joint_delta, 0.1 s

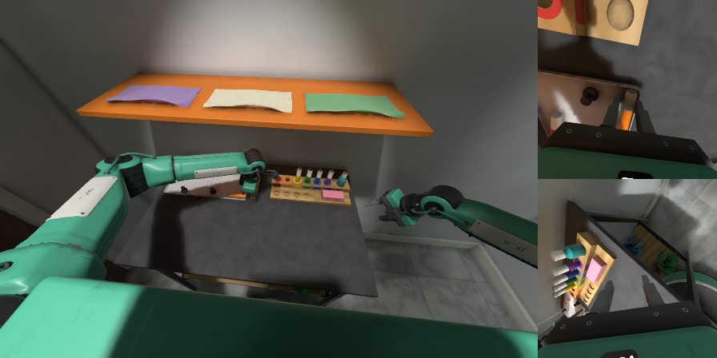R joints 42 76 -63 118 -106 48 85, 513 -342 94, 35 35 -87, -62 -61 -50, 50. L joints 70 28 -92 90 -113 87 -27, 591 141 26, 1 17 -99, -100 1 0, 28. Torso joints 661. Base. Head 6 49. Camera 133 6 669, 65 7 -75, 10 -100 0

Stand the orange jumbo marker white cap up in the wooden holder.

L501498499498500502500500 B500500500
